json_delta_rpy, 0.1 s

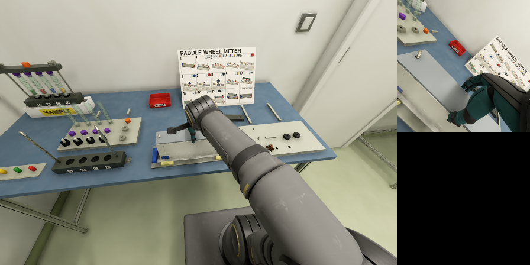R 390 128 124, 0 2 -100, 100 1 0, 53, tips 13 7 105, 19 72 106, 6 72 105. Base. Head -7 47. Camera 18 150 530, 68 -8 -73, -12 -99 0

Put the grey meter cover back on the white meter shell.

{"arm": {"position": {"x": -0.1, "y": -0.2, "z": -0.5}, "grip": 0.47, "thumb": {"thumb_x": -0.7, "thumb_y": -9.5, "thumb_z": 1.0}, "index": {"index_x": -0.2, "index_y": 4.3, "index_z": 0.1}, "middle": {"middle_x": 0.1, "middle_y": 4.5, "middle_z": 0.7}}}
